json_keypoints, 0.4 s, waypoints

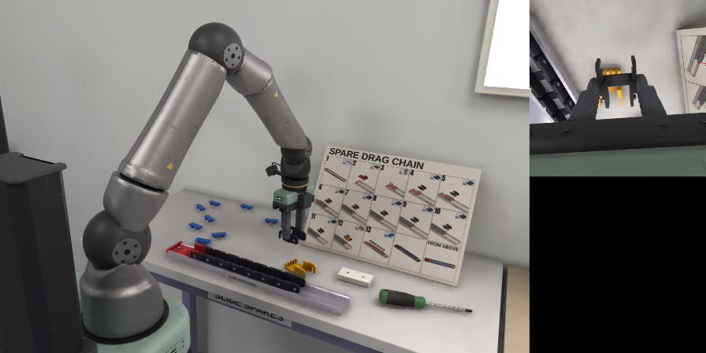R 498 -137 92, 1 0 -100, 96 -26 1, 42. Base. Camera -469 -567 603, 83 45 -32, 48 -88 2
{"arm": {"points": [496.8, -136.9, 212.0, 467.5, -128.7, 91.8, 527.5, -145.0, 92.2]}, "base": [0.0, 0.0, 0.000]}

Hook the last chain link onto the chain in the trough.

{"arm": {"points": [393.8, -215.8, 204.0, 367.9, -214.7, 84.0, 420.0, -217.1, 84.0]}, "base": [0.0, 0.2, 0.000]}
